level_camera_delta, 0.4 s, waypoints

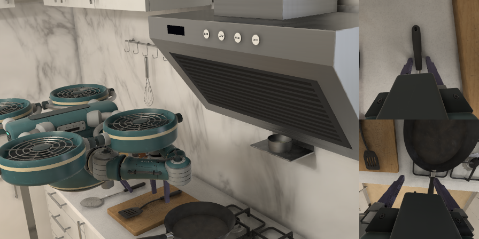R -114 777 1403, 0 100 0, 58 0 -82, 80. L -308 985 1861, 36 90 26, 58 0 -81, 36. Camera 1000, -2 32 95, 100 5 0

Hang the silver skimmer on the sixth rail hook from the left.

R500500500 L465500477492499512501
